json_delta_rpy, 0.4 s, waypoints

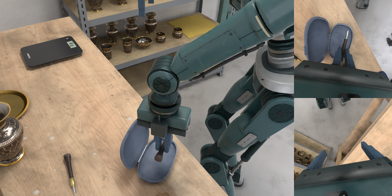R 442 36 212, 0 0 -100, 0 100 0, 110. L 271 522 69, 0 -1 -100, -100 8 0, 11. Camera 183 968 594, 21 -74 -64, -97 -26 -1

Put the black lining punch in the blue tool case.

{"right": {"position": {"x": 0.1, "y": -0.2, "z": -0.2}}, "left": {"position": {"x": -2.0, "y": 11.9, "z": -7.1}, "rotation": {"roll": 0.3, "pitch": 0.1, "yaw": -0.2}, "grip": 0.00}}
